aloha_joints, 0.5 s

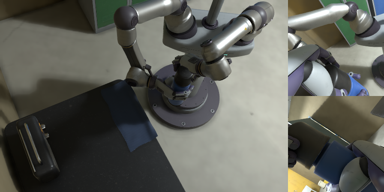R joints 28 47 129 -105 -76 91, 411 -120 910, -40 91 10, 92 40 1, 33, tips 17 22 135, 25 77 136, 5 67 136, -14 73 132. L joints -41 57 43 22 97 -94, 419 -143 1007, -1 0 -100, 75 66 0, 59, tips 17 -17 137, 26 -88 138, 5 -97 138, -16 -95 134. Camera 1124 -341 2137, -45 2 -89, -9 99 7
[-0.712, 1.001, 0.756, 0.386, 1.685, -1.637, 0.56, 0.017, -0.017, 0.137, 0.026, -0.088, 0.138, 0.005, -0.097, 0.138, -0.016, -0.095, 0.134, 0.496, 0.826, 2.260, -1.835, -1.326, 1.596, 0.31, 0.017, 0.022, 0.135, 0.025, 0.077, 0.136, 0.005, 0.067, 0.136, -0.014, 0.073, 0.132]

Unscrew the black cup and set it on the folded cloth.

[-0.742, 0.727, 1.296, 0.338, 1.030, -1.145, 0.41, 0.019, -0.049, 0.129, 0.024, -0.067, 0.134, 0.005, -0.084, 0.136, -0.016, -0.089, 0.133, 0.495, 0.822, 2.262, -1.834, -1.323, 1.593, 0.17, 0.019, 0.053, 0.128, 0.026, 0.064, 0.134, 0.005, 0.062, 0.134, -0.014, 0.068, 0.131]
